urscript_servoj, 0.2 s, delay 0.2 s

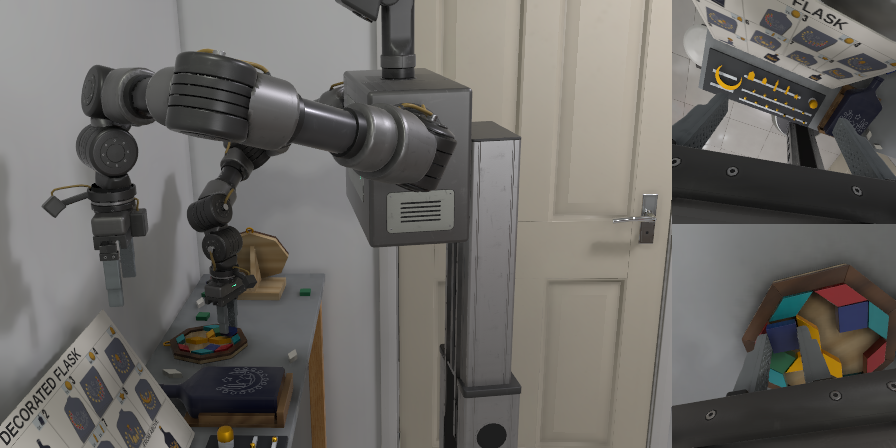R joints 67 43 -109 103 -59 -23 -3, 413 -306 45, 0 0 -100, 52 85 0, 28. L joints 114 37 -108 100 -83 18 151, 531 291 395, 0 0 -100, 0 -100 0, 110. Torso joints 934. Base. Camera 309 1408 814, -9 -95 -29, -99 10 -3
servoj([1.1779, 0.7542, -1.8975, 1.7892, -1.0333, -0.4030, -0.0503]) # right
rq_move(189) # right
servoj([1.9963, 0.6437, -1.8900, 1.7487, -1.4564, 0.3218, 2.6398]) # left
rq_move(0) # left
set_torso([0.934])
set_base([0.000, 0.000, 0.0000])

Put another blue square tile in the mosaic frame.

servoj([1.1705, 0.7490, -1.8989, 1.7765, -1.0247, -0.4035, -0.0625]) # right
rq_move(201) # right
set_base([0.000, 0.000, -0.0004])
